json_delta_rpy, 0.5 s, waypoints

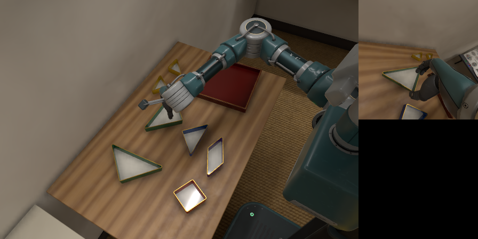R 569 -37 127, 4 -4 -100, 75 -65 6, 55, tips 15 11 125, 23 80 125, 6 82 125, -10 40 65, -21 39 59. Camera 167 436 908, 35 -47 -81, -83 -56 -3

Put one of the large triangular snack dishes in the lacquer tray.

{"arm": {"position": {"x": -0.4, "y": 0.9, "z": -22.0}, "rotation": {"roll": -1.0, "pitch": -1.5, "yaw": 0.1}, "grip": 0.39, "thumb": {"thumb_x": 0.1, "thumb_y": 5.8, "thumb_z": -0.9}, "index": {"index_x": 0.0, "index_y": -5.4, "index_z": 0.0}, "middle": {"middle_x": 0.0, "middle_y": -6.0, "middle_z": 0.0}, "ring": {"ring_x": 0.1, "ring_y": 0.0, "ring_z": 1.6}, "little": {"little_x": -0.4, "little_y": 0.1, "little_z": 1.7}}}
